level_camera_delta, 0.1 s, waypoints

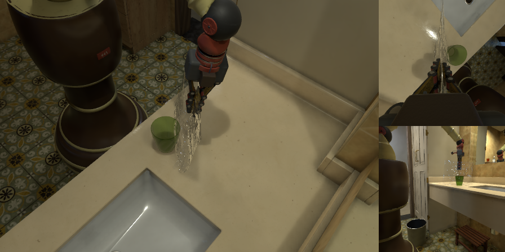R 30 661 547, -17 99 -2, -98 -17 -8, 1. Camera 1623, 3 81 59, 100 -3 0

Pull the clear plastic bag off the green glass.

R504487500499499500499
